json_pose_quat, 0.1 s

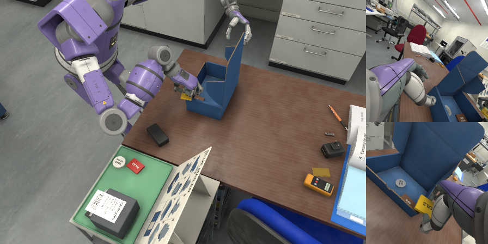R 387 -30 849, -6 -2 -100, 98 21 -6, 25, tips 16 20 106, 16 75 107, 6 45 64, -10 42 57. L 461 324 892, 3 -91 -42, -100 -4 1, 52, tips 15 -14 124, 21 -81 126, 4 -80 125, -12 -81 122. Base. Camera 768 -765 1771, -29 52 -80, 90 44 -4
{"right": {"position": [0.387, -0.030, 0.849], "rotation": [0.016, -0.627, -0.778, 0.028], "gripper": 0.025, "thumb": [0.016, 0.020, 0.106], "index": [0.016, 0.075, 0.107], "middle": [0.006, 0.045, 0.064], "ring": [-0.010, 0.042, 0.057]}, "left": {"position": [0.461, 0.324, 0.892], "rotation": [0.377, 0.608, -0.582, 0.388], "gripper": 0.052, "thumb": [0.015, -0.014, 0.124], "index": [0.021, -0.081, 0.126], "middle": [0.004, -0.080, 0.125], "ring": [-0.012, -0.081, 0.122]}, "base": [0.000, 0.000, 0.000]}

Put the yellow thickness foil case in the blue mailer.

{"right": {"position": [0.389, 0.008, 0.846], "rotation": [0.011, -0.647, -0.762, 0.025], "gripper": 0.010, "thumb": [0.016, 0.023, 0.106], "index": [0.017, 0.071, 0.107], "ring": [-0.010, 0.041, 0.058]}}
